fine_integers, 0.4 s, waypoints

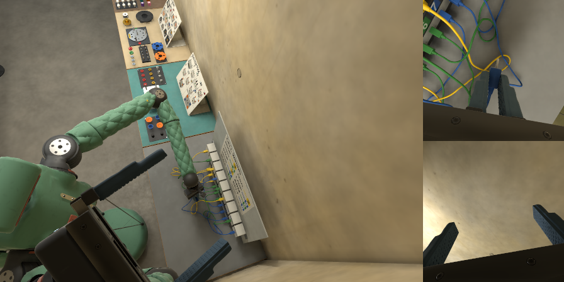R 635 -122 2211, 77 64 0, 59 -72 -36, 110. L 687 159 1021, 19 -28 -94, -82 -57 0, 15. Base. Camera 636 -172 2463, 9 45 -89, 100 -1 10
63509,-12169,221092,-18015,-2910,-15731,11000,68676,15882,102096,26094,-13625,4517,1476,0,0,0

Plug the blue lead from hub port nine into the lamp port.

63520,-12169,221085,-18015,-2914,-15734,11000,73404,12075,101885,29452,-6623,5167,0,2,1,2
